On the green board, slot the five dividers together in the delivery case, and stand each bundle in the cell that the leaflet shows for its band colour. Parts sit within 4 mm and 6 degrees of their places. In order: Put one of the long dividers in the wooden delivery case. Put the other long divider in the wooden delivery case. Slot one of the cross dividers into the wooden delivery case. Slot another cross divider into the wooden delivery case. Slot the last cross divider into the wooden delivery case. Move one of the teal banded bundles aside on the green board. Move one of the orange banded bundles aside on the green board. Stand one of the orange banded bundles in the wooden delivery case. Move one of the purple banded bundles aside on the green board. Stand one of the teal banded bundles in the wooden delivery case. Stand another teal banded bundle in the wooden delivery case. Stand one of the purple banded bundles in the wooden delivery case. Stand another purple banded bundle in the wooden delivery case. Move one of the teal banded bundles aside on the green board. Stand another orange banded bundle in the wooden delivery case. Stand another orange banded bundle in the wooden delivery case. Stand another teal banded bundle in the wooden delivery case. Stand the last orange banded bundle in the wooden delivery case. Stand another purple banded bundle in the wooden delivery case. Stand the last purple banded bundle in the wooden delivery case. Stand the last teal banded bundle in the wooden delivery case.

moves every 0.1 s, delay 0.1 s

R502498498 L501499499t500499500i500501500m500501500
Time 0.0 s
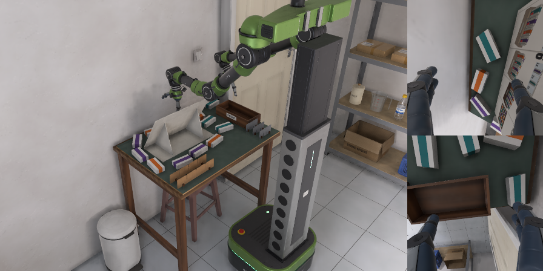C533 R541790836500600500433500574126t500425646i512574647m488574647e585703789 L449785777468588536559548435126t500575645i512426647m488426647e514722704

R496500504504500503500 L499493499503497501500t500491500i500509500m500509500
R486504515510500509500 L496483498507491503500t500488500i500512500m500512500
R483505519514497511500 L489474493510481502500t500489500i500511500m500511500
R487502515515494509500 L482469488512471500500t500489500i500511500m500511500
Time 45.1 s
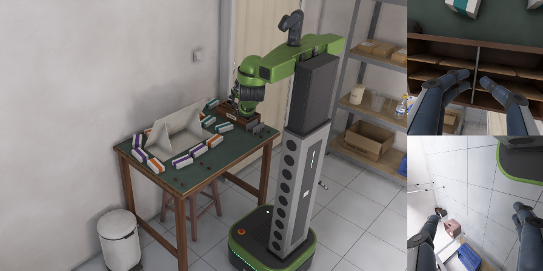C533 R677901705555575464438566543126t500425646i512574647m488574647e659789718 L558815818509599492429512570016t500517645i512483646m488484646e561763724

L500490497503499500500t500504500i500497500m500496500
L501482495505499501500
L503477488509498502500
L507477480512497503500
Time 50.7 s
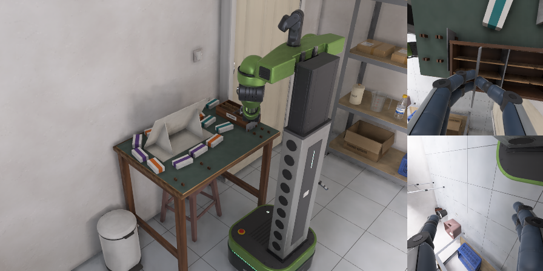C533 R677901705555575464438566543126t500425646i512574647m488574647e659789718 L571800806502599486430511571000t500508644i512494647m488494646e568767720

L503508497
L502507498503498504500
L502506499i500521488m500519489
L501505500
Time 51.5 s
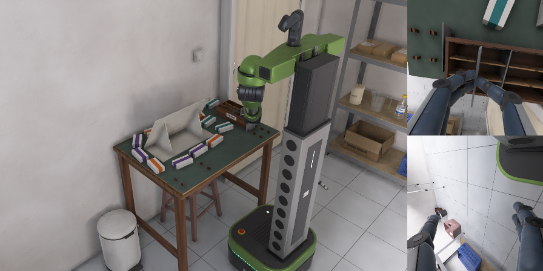C533 R677901705555575464438566543126t500425646i512574647m488574647e659789718 L572805806497600491427505568000t500508644i512495646m488494646e569769717

L497511495
hold
hold
L499500499501500499500
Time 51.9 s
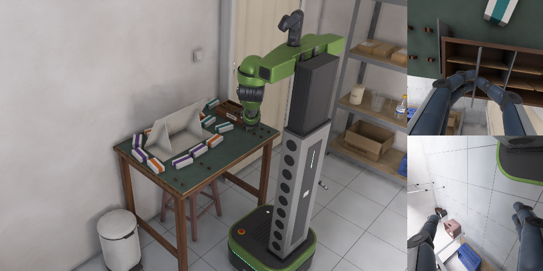C533 R677901705555575464438566543126t500425646i512574647m488574647e659789718 L571808805502600495427505569000t500508644i512495646m488494646e567772713

hold
hold
hold
hold
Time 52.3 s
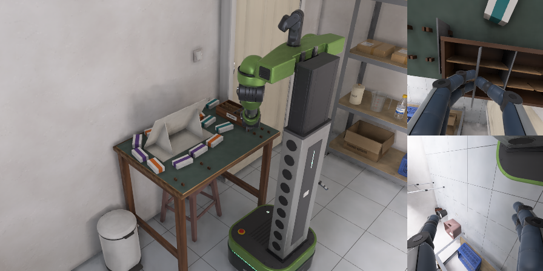C533 R677901705555575464438566543126t500425646i512574647m488574647e659789718 L571808805503600496427505569000t500508644i512495646m488494646e567773713

L501502500499500501500
L501506500
L501508500
L501510500499500500500
L501513500
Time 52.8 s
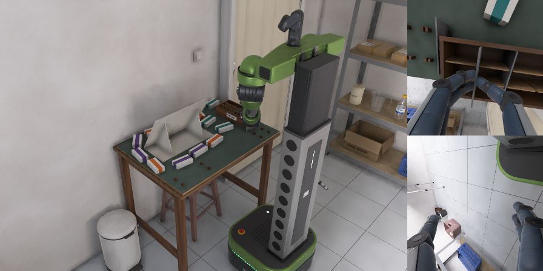C533 R677901705555575464438566543126t500425646i512574647m488574647e659789718 L571810806502600495427505569000t500508644i512495646m488494646e567772714

L500515499t500483492i500516492m500515493
L500511499t500494498i500506498m500505498
Lt500501500i500499500m500499500
Lt500502500i500498500m500498500
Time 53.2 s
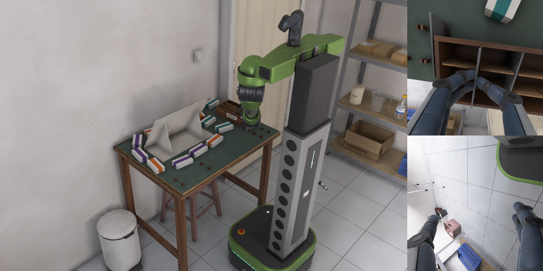C533 R677901705555575464438566543126t500425646i512574647m488574647e659789718 L571815806502600494427506569000t500509645i512494647m488493646e567772713

Lt500503499i500497499m500497499
Lt500504499i500496499m500496499
Lt500507500i500492499m500494500
Lt500506501i500493500
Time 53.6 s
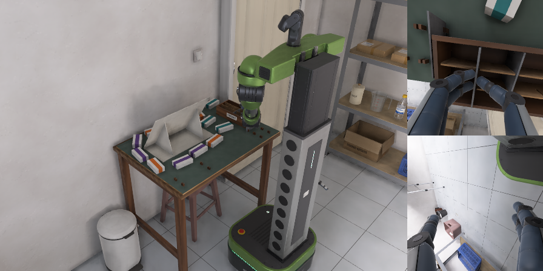C533 R677901705555575464438566543126t500425646i512574647m488574647e659789718 L572815806502600494427506569005t500512644i512490646m488489645e567772713

Lt500503501m500496501
Lt500501501
hold
hold
L499490494t500504500i500496500m500495500
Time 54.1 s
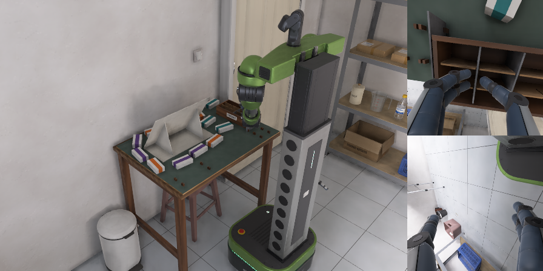C533 R677901705555575464438566543126t500425646i512574647m488574647e659789718 L571815806502600494427506569015t500517645i512484646m488485646e567772713

L497481488501501500500
L496480473
L495484457502501500500
L497489442502502501500
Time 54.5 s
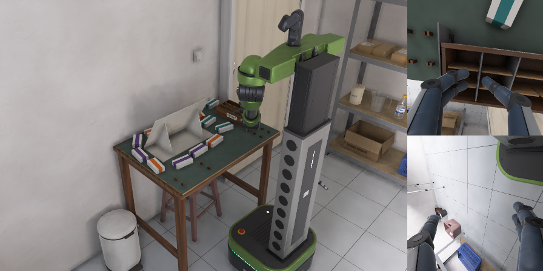C533 R677901705555575464438566543126t500425646i512574647m488574647e659789718 L570809799502600495428505569023t500521645i512481646m488480646e566776708

L499489436503502501500
L503493439503502502500
L507497449503502502500
L506501466
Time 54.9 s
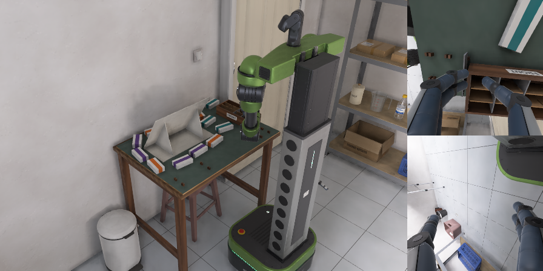C533 R677901705555575464438566543126t500425646i512574647m488574647e659789718 L571807780500600500430501571024t500521645i512480646m488480646e565785691

L504501483501501501500
hold
hold
hold
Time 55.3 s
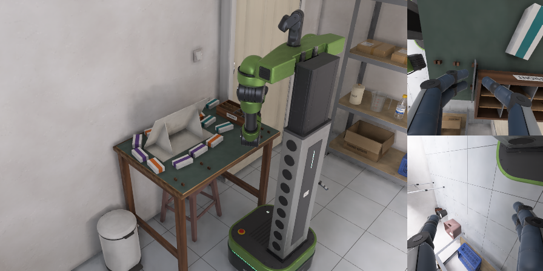C533 R677901705555575464438566543126t500425646i512574647m488574647e659789718 L572807776500600500430499572024t500521645i512480646m488480646e565787687

L500514499500500499500
L500528499
L500535499
L500531499t500497500i500503500m500503500
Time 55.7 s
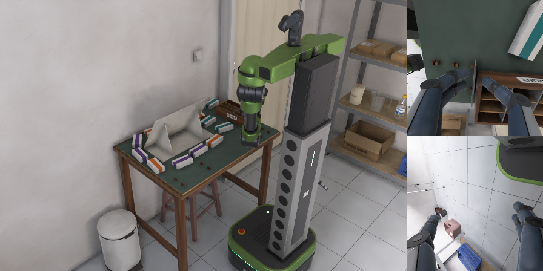C533 R677901705555575464438566543126t500425646i512574647m488574647e659789718 L572814776500600500430500572024t500521645i512480646m488480646e564787685

L500520499t500496500i500504500m500504500
L500510499500500500500t500496500
Lt500496500i500504500m500504500
Lt500496500i500504500m500504500
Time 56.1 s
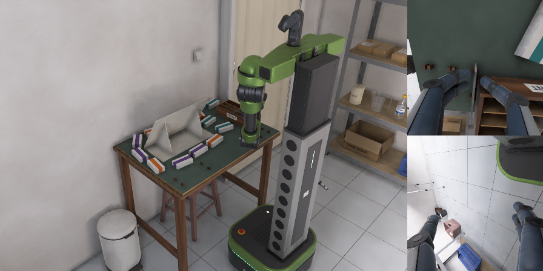C533 R677901705555575464438566543126t500425646i512574647m488574647e659789718 L572819776500600500430500572015t500517645i512484646m488484646e564788683

Lt500496500i500504500m500504500
Lt500496500i500504500m500504500
Lt500496500i500504500m500504500
Lt500496500i500504500m500504500
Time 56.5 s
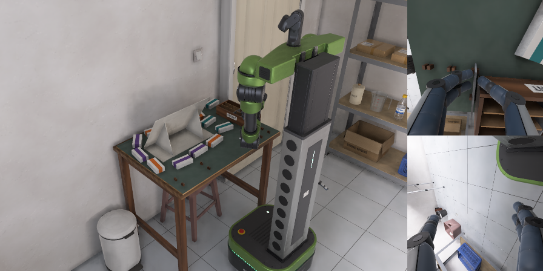C533 R677901705555575464438566543126t500425646i512574647m488574647e659789718 L572819776500600500430500572006t500512645i512489646m488488646e564788683

Lt500496500i500504500m500504500
Lt500496500i500504500m500504500
Lt500498500i500505500m500504500
Lt500496498i500503499m500503499
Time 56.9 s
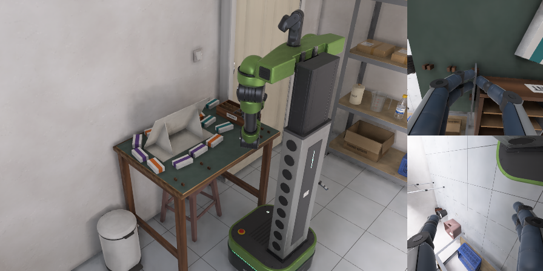C533 R677901705555575464438566543126t500425646i512574647m488574647e659789718 L572819776500600500430500572000t500509646i512492647m488492647e564788683

Lt500486493i500510495m500510495
L500498499t500477487i500517491m500517491
L500489499t500475484i500519489m500519489
L500478499t500476485i500520490m500519490
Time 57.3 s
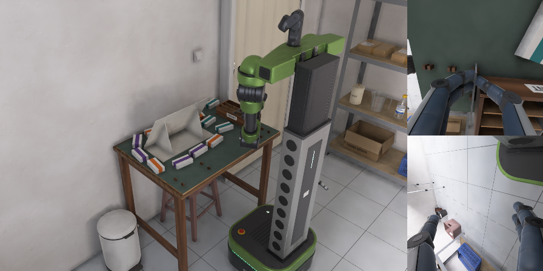C533 R677901705555575464438566543126t500425646i512574647m488574647e659789718 L572819776500600500430500572000t500507644i512493646m488493646e564788684

L500467499
L501461499t500477486i500520490
L500457503499499500500
L499457510497498500500
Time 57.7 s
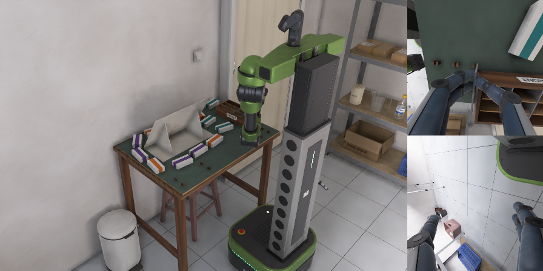C533 R677901705555575464438566543126t500425646i512574647m488574647e659789718 L572807776500600500430500571000t500507644i512493646m488493646e565786687

L492464529494496499500
L484474548492495499500
L475483562492495499500
L466489568492496499500
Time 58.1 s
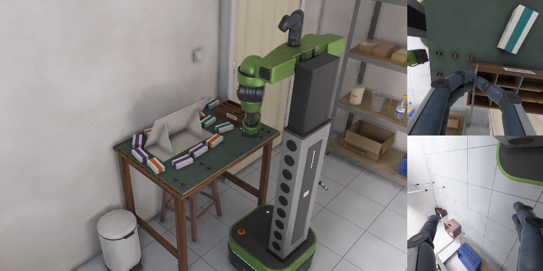C533 R677901705555575464438566543126t500425646i512574647m488574647e659789718 L568797789501600492427506568000t500507644i512493646m488493646e566778705

L459492567494498499500
L454493564496500499500
L450495560498502499500
L449498555500503499500
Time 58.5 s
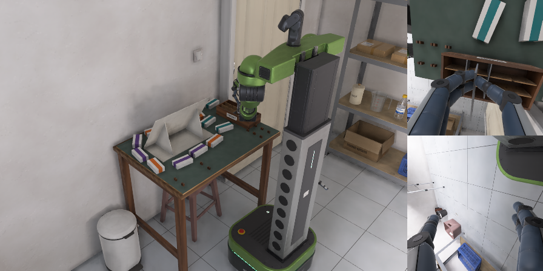C533 R677901705555575464438566543126t500425646i512574647m488574647e659789718 L554795811503599485426512566000t500507644i512493646m488493646e561763725

L453507545501504499500
L461514534502504499500
L475514520
L488508509502502500500
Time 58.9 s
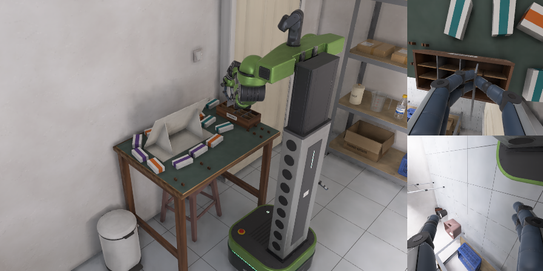C533 R677901705555575464438566543126t500425646i512574647m488574647e659789718 L541798824503599485429513569000t500507644i512493646m488493646e554751734

hold
hold
hold
L499502499502500500500
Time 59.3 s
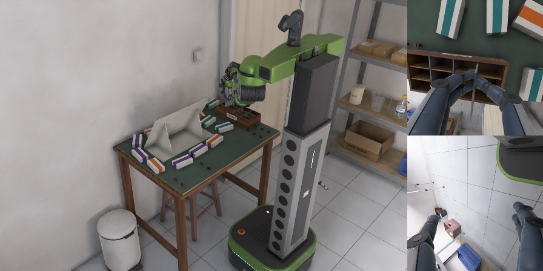C533 R677901705555575464438566543126t500425646i512574647m488574647e659789718 L540799825503599486429512570000t500507644i512493646m488493646e554751734

L499505499502501501500t500478487i500521489m500520490
L499506498
L500506498
L501506499501500500500
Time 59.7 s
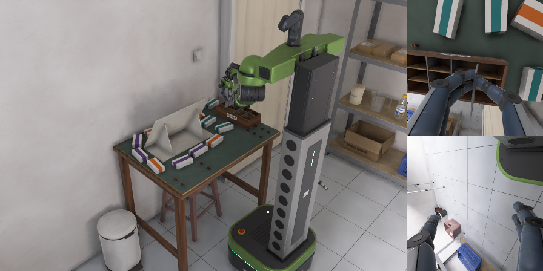C533 R677901705555575464438566543126t500425646i512574647m488574647e659789718 L540801825502599487430511571000t500507644i512493646m488493646e554753733

L501506500
L501506500
L500507499
L498511497503500497500
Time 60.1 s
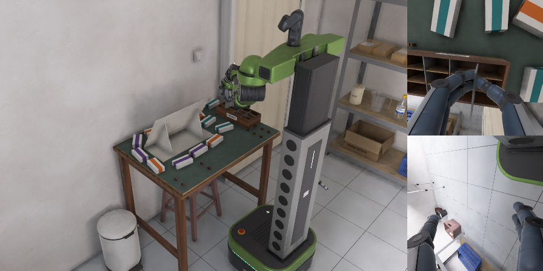C533 R677901705555575464438566543126t500425646i512574647m488574647e659789718 L540803825502599488430510570000t500507644i512493646m488493646e554753733

L496515495506500495500
L496513495506500494500
hold
hold
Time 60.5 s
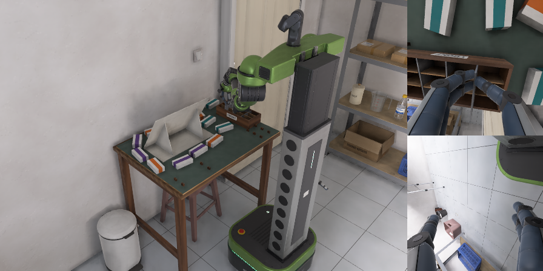C533 R677901705555575464438566543126t500425646i512574647m488574647e659789718 L539807824507599493430510571000t500507644i512493646m488493646e553757730

L500500498
hold
hold
L500503498499500501500
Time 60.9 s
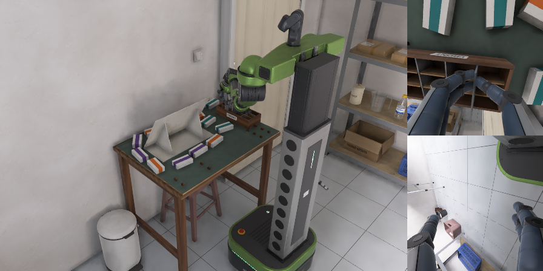C533 R677901705555575464438566543126t500425646i512574647m488574647e659789718 L539808824508599493430510571000t500507644i512493646m488493646e552758729

L500506498499499501500
L500509499
L500510499
L500513499
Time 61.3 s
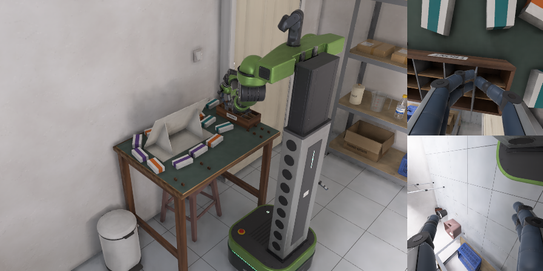C533 R677901705555575464438566543126t500425646i512574647m488574647e659789718 L539811824507599492430511570000t500507644i512493646m488493646e552757729

L500515498t500483492i500516492m500516493
L500513498t500494498i500506498m500506498
Lt500501500i500499500m500499500
Lt500502500i500498500m500498500
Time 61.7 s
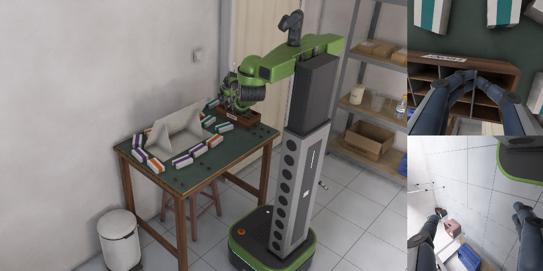C533 R677901705555575464438566543126t500425646i512574647m488574647e659789718 L539815824507599492430510570000t500508645i512492647m488492647e553758729

Lt500503499i500497499m500497499
Lt500503499i500496499m500496499
Lt500507500i500492500m500494500
Lt500506501i500491501
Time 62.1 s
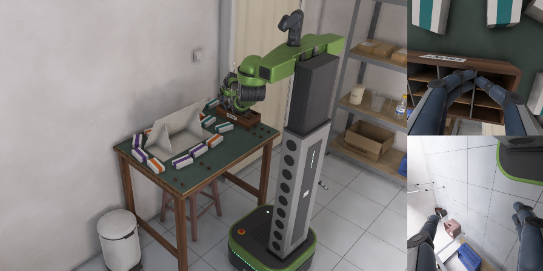C533 R677901705555575464438566543126t500425646i512574647m488574647e659789718 L539815824507599492430510570007t500512644i512489645m488488646e553758729

Li500492501
Lt500502501i500494501
Li500496501
hold
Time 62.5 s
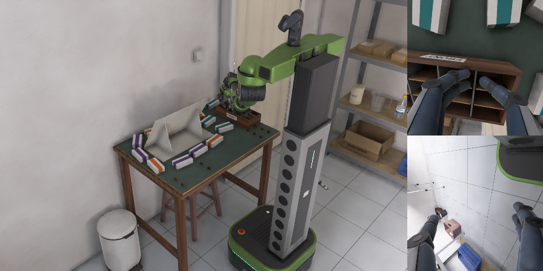C533 R677901705555575464438566543126t500425646i512574647m488574647e659789718 L539815824507599492430510570017t500517645i512481646m488485646e553758729

hold
L500494499i500499501
L500490498i500500501
L500490499
Li500503499
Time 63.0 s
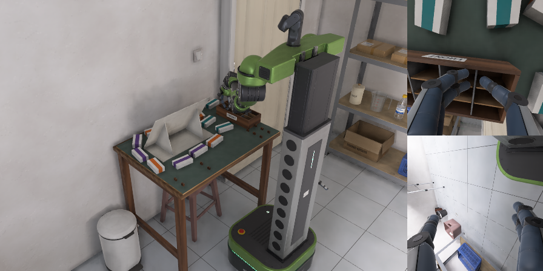C533 R677901705555575464438566543126t500425646i512574647m488574647e659789718 L539813824507599492430510570017t500517645i512481647m488485646e553758729

L500497499i500503499
hold
hold
R500498499 L500497498
R500493499e498493496 L500493498e500493500
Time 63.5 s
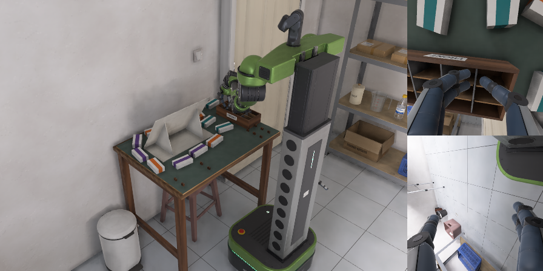C533 R677901705555575464438566543126t500425646i512574647m488574647e659789718 L539812824507599492430510570016t500517645i512483646m488485646e553758729

R500486499e498486496 L500485498e500485501
R500478499e499478496 L500477499e499477501
R500470499e505473495 L499469499e499473501
R500467499e508470494 L500466499e499472501
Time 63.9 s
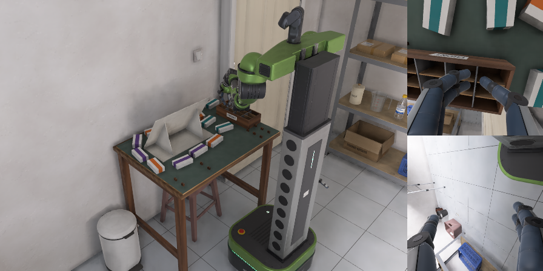C533 R677895705555575464438566543126t500425646i512574647m488574647e660783716 L539806824507599492430511570016t500517645i512484646m488485646e553752729

R500468499e506471496 L500468499e500472501
R500472499e501473499 L500472498e500473501
R500474499e498474501 L500474498e500473500
R499473499e499473500 L499472499e500472500
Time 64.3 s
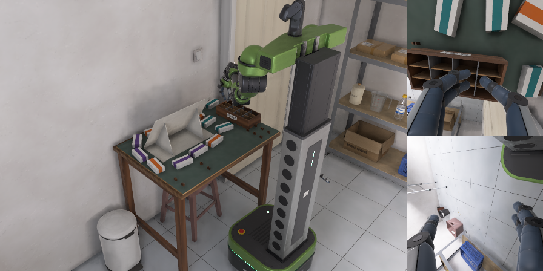C533 R677885705555575464438566543126t500425646i512574647m488574647e661774716 L539796824507599492430510570016t500517645i512484646m488485646e553743729

R500473499e500473500 L500472499e500472501
R500473499e500473500 L500472499e500472501
R500474499e499473500 L500473498e500472500
R500474499e499473501 L500473498e500472500
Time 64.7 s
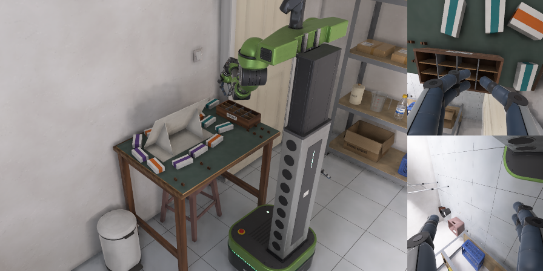C533 R677877705555575464438566543126t500425646i512574647m488574647e661767716 L539789824507599492430510570016t500517645i512484646m488485646e552737729

R499473499e499473501 L500473498e500472500
R499476499e495474503 L500475499e500472500
R500482499e491478505 L500481499e500475501
R500490499e492487505 Le500483501
